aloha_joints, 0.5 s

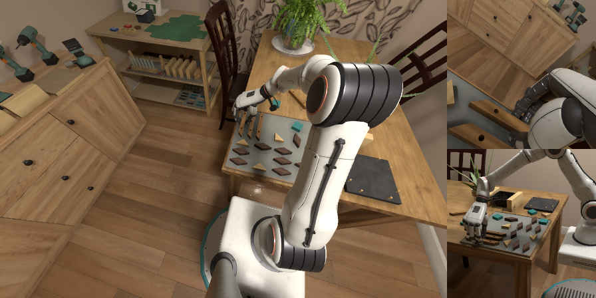R joints -10 29 97 27 67 -125, 590 227 31, 0 0 -100, 0 100 0, 18, tips 21 46 177, 34 84 179, 9 86 177, -14 57 93, -30 55 84. Torso joints 377. Base. Camera 8 175 668, 50 14 -85, 27 -96 0
[-0.166, 0.498, 1.693, 0.465, 1.174, -2.187, 0.13, 0.021, 0.046, 0.177, 0.034, 0.084, 0.179, 0.009, 0.086, 0.177, -0.014, 0.057, 0.093, -0.030, 0.055, 0.084, 0.377, 0.000, 0.000, 0.000]

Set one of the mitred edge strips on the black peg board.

[-0.166, 0.462, 1.678, 0.429, 1.217, -2.159, 0.01, 0.023, 0.072, 0.168, 0.032, 0.073, 0.174, 0.008, 0.073, 0.172, -0.015, 0.057, 0.085, -0.029, 0.057, 0.077, 0.377, 0.000, 0.000, 0.000]
